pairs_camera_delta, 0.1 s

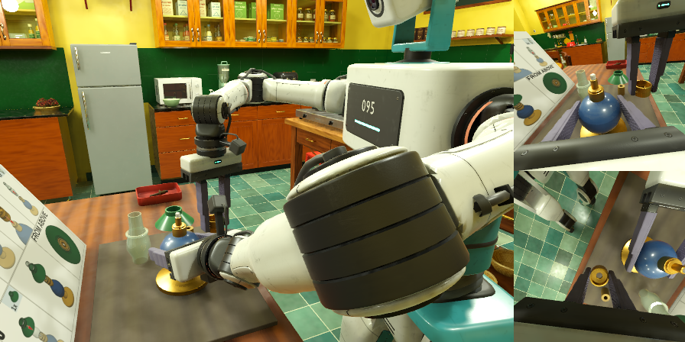R -97 119 775, 1 95 31, -78 20 -59, 41. L -164 154 687, -57 10 82, 79 -20 58, 85. Base. Camera 435, -1 -95 -31

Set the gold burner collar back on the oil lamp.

R: position x=-4 y=-15 z=-11 rotation rx=+0.0 ry=-8.5 rz=-2.8 grip=-11 | L: position x=+0 y=+0 z=+0 rotation rx=-0.1 ry=+0.0 rz=+0.0 grip=-9 | base forward=+0 left=+0 turn_left=+0.0
